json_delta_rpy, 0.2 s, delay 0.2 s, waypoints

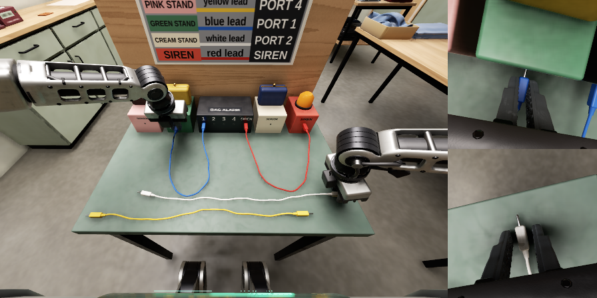R 314 -321 15, -1 -34 -94, -100 1 1, 26. L 541 167 57, 34 0 -94, -1 -100 0, 11. Base. Head 0 50. Camera 116 0 446, 64 0 -77, 0 -100 0

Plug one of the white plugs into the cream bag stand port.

{"right": {"position": {"x": 0.0, "y": 0.1, "z": 0.1}, "rotation": {"roll": 0.1, "pitch": -0.1, "yaw": 0.5}}, "left": {"position": {"x": 5.4, "y": 0.0, "z": 0.0}, "rotation": {"roll": 0.0, "pitch": -0.2, "yaw": 0.4}, "grip": 0.00}, "head": {"pan": -0.1, "tilt": -0.5}}
